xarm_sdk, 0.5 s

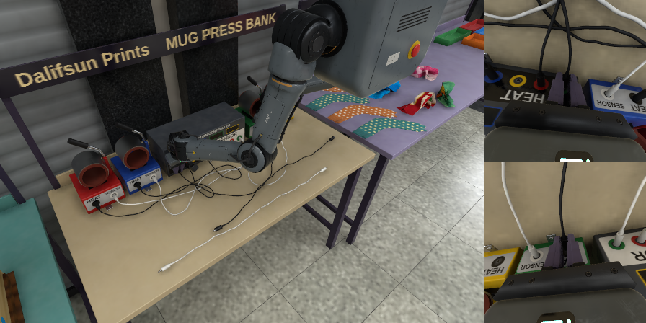R 461 -18 851, 25 0 -97, -1 100 0, 13. L 465 431 850, 35 0 -94, 0 100 0, 13. Base. Camera -450 789 1730, 59 -46 -66, -61 -79 0
right.set_servo_cartesian([461.0, -17.8, 850.8, 179.9, 14.3, -179.6])
right.set_gripper_position(117)
left.set_servo_cartesian([465.3, 431.2, 849.7, -180.0, 20.4, -180.0])
left.set_gripper_position(117)
base.move(0.0, 0.0, 0.0)

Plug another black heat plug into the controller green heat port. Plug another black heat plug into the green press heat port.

right.set_servo_cartesian([461.3, -17.8, 851.0, 179.9, 14.3, -179.6])
right.set_gripper_position(0)
left.set_servo_cartesian([472.2, 431.3, 851.8, -180.0, 20.6, -180.0])
left.set_gripper_position(4)
base.move(0.1, 0.0, 0.0)
